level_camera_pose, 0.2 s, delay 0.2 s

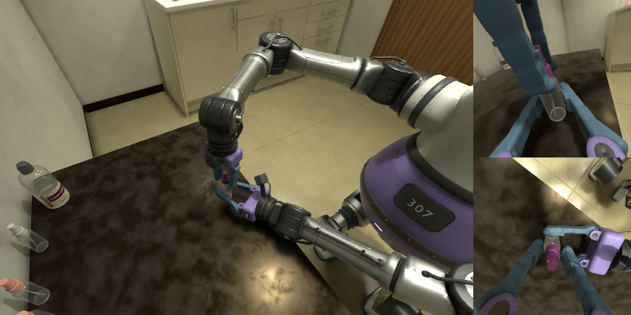R -38 490 385, 0 100 0, 76 0 -65, 32. L -41 540 387, -82 14 56, 57 0 82, 24. Camera 578, -1 73 69, 100 1 0
R491622346500600500576500435032 L490635347418514556557500582024

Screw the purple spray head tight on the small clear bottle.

R491623346500600500576500435000 L490635347418514556557500582000
